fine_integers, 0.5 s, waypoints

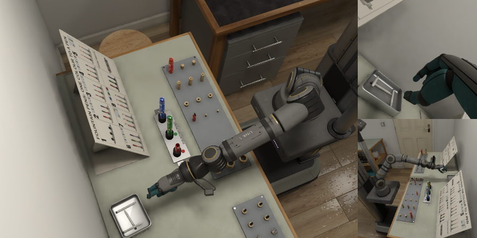R 693 181 965, 55 0 -84, 84 -2 55, 13, tips 13 22 105, 13 58 105, 5 37 62. Base. Camera 776 476 2148, -19 -39 -90, -92 38 3
69319,18114,96533,19090,18777,5653,1317,1304,2192,10453,1318,5840,10509,522,3697,6202,0,0,0

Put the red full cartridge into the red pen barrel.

52791,13130,100449,21842,21839,872,1423,1302,2045,10453,1317,5770,10512,522,3648,6235,3,4,2
